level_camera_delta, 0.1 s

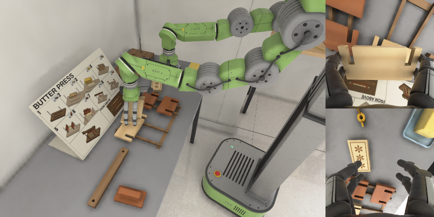R 32 742 913, 0 100 0, 100 0 -4, 82, tips 18 -49 147, 18 49 147, -18 49 147, -18 -49 147. L -130 739 674, 0 100 0, -8 0 -100, 126, tips 18 87 138, 18 -88 138, -18 -88 138, -18 87 138. Base. Camera 819, 0 74 68, 100 0 0

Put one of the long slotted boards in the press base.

R501500500500500500501t500500500i500500500m500500500r500500500 L500499500t500482508i500525510m500525510r500475510
